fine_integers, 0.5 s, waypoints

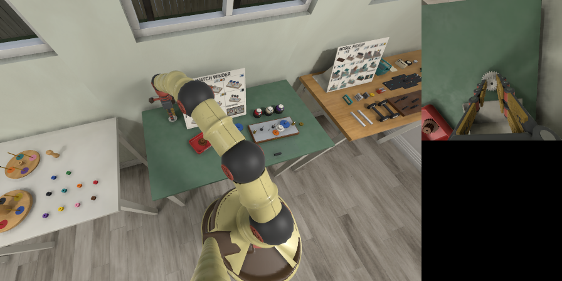R 695 383 46, 0 0 -100, 99 14 0, 24. Base. Camera 45 191 886, 47 -5 -88, -9 -100 0
69468,38272,4600,20542,23749,-18,2414,0,0,0

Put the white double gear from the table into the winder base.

66182,37747,11270,20547,23754,-60,1855,1,-3,1
